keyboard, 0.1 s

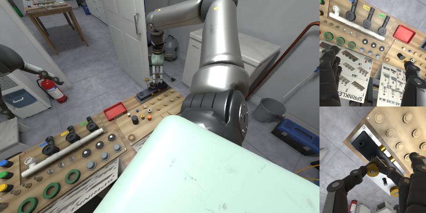R -12 484 659, 0 100 0, -1 0 -100, 19, tips 0 -19 144, 23 78 145, 0 17 146, -23 86 142. L -388 259 250, 0 100 0, 54 0 84, 126, tips 0 76 145, 23 -74 147, 0 -74 147, -23 -74 147. Camera 623, 0 79 62, 100 0 0

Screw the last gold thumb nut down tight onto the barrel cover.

R> a1 x15 L> a1
